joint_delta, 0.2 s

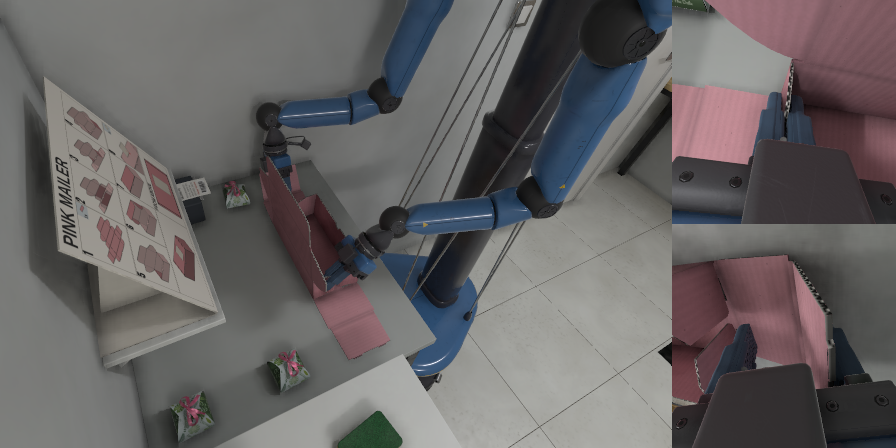R joints 14 7 82 19 -94 -14, 466 -232 43, -1 34 -94, 2 -94 -34, 56. L joints -23 -12 93 -30 -38 41, 492 112 56, 76 1 -65, 1 -100 0, 7. Torso joints 788. Base. Camera 772 572 875, -35 -56 -75, -89 45 8

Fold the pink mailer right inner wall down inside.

R493498544531453526514 L500503492502501494494 B500500500
